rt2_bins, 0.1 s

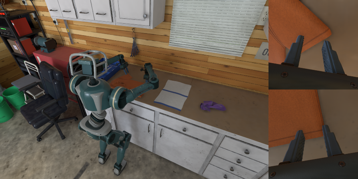R 569 -220 37, 0 1 -100, 100 -1 0, 34. L 649 88 41, 0 -33 -94, 100 1 0, 35. Base. Camera -614 -732 984, 67 39 -63, 47 -88 -5

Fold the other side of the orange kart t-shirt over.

0 128 128 124 128 128 128 177 128 126 124 128 128 128 174 128 128 128
